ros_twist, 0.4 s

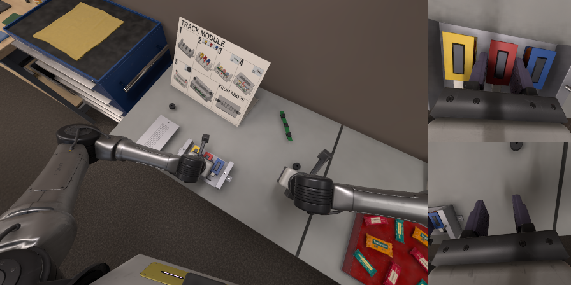R 362 -206 163, 36 -9 -93, -25 -97 0, 41. L 378 96 36, 41 -12 -90, -28 -96 0, 38. Base. Head 14 69. Camera 214 14 712, 35 9 -93, 25 -97 0

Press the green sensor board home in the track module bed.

right_twist: {linear: {x: 0.022, y: 0.003, z: -0.003}, angular: {x: 0.00, y: 0.00, z: 0.00}}
right_gripper: {position: 0.041}
left_twist: {linear: {x: -0.001, y: 0.003, z: 0.025}, angular: {x: 0.00, y: 0.00, z: 0.00}}
left_gripper: {position: 0.051}
cmd_vel: {linear: {x: 0.000, y: 0.000}, angular: {z: 0.000}}
head: {pan: 0.00, tilt: 0.00}
